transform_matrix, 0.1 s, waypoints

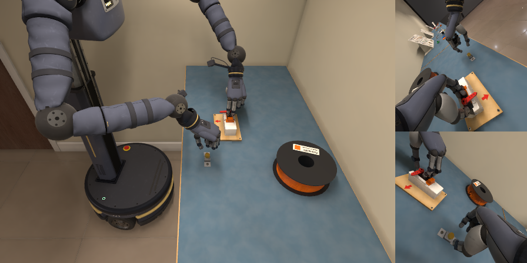R 495 -258 76, 0 0 -100, 98 17 0, 17, tips 15 24 124, 15 69 125, 6 44 74, -10 40 66, -22 39 60. L 567 -37 74, 0 0 -100, -11 99 0, 27, tips 15 -26 125, 24 -67 126, 7 -68 125, -10 -40 61, -22 -39 56. Base. Camera 533 -863 729, -9 72 -69, 99 13 1
right matrix: -0.173 0.985 0.000 0.495 0.985 0.173 -0.005 -0.258 -0.005 -0.001 -1.000 0.076; gripper: 0.017; thumb: 0.015 0.024 0.124; index: 0.015 0.069 0.125; middle: 0.006 0.044 0.074; ring: -0.010 0.040 0.066; little: -0.022 0.039 0.060
left matrix: -0.994 -0.108 0.001 0.567 -0.108 0.994 -0.002 -0.037 -0.001 -0.002 -1.000 0.074; gripper: 0.027; thumb: 0.015 -0.026 0.125; index: 0.024 -0.067 0.126; middle: 0.007 -0.068 0.125; ring: -0.010 -0.040 0.061; little: -0.022 -0.039 0.056
base: 0.000 0.000 0.000

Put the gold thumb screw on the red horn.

right matrix: -0.183 0.983 -0.001 0.495 0.983 0.183 0.003 -0.258 0.003 -0.001 -1.000 0.075; thumb: 0.014 0.024 0.125; middle: 0.006 0.044 0.073; ring: -0.010 0.040 0.065; little: -0.021 0.038 0.059
left matrix: -0.995 -0.096 0.002 0.566 -0.096 0.995 -0.003 -0.037 -0.002 -0.003 -1.000 0.074; gripper: 0.026; index: 0.024 -0.068 0.125; ring: -0.010 -0.040 0.063; little: -0.021 -0.040 0.058
